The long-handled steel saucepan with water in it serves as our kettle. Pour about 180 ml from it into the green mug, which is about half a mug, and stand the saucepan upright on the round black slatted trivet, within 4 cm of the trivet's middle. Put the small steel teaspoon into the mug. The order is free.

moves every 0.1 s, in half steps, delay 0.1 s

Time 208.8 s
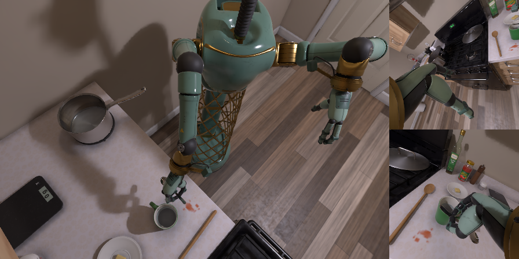C564 R497683277528592474422506438000t514531590i516546591m505537555e503611350 L593631318500600500500500600081t513510603i518411604m503411605e632612372

R490466483478502479500
R490468483477502479500
R491472481477502479500
R491474481478502479500
R490476483478500479500
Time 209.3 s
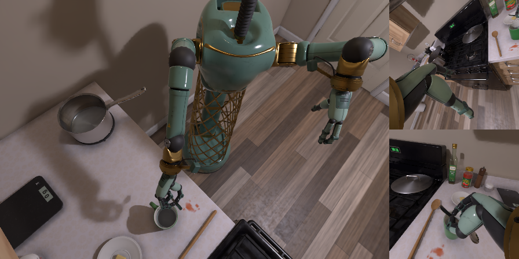C564 R495673269546576454422510438000t514531590i516546591m505537555e497608351 L593631318500600500500500600081t513510603i518411604m503411605e632612372

R490478483476500481500
R490482483476500481500e499516487
R492484483476500481500
R492488483476500481500
R491492481476500481500
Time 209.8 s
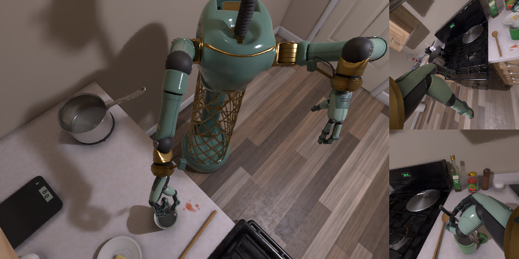C564 R493667263557557441424510436000t514531590i516546591m505537555e496610350 L593631318500600500500500600081t513510603i518411604m503411605e633612372

R491496481477500483500
R489498484481498485500
R491500490485498489500
R494500493490500493500
Rt502502499i501496498
